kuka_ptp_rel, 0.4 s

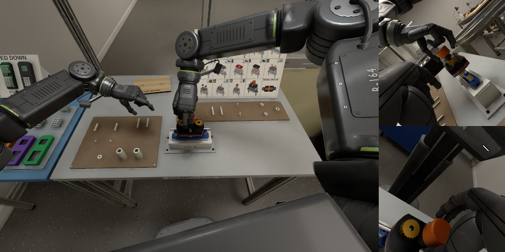R joints 113 27 -122 93 148 -80 -111, 422 -88 160, -1 1 -100, -92 39 1, 42, tips 12 11 104, 20 66 105, 5 66 105, -9 34 55, -18 32 50. L joints 78 34 -85 71 144 -74 -87, 518 60 133, -15 -40 -90, 32 84 -43, 46, tips 12 1 103, 13 -79 103, 5 -36 62, -8 -33 55, -18 -32 50. Torso joints 739. Base. Head -13 53. Camera 128 -18 534, 58 -13 -80, -23 -97 0

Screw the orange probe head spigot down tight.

R: PTP_REL {A1 10.74, A2 -13.69, A3 -18.59, A4 -3.25, A5 13.94, A6 -1.18, A7 -24.79}
R: GRIP(42.6)
L: PTP_REL {A1 0.00, A2 -0.28, A3 -0.03, A4 -0.37, A5 -0.01, A6 -0.09, A7 -0.02}
L: GRIP(45.6)
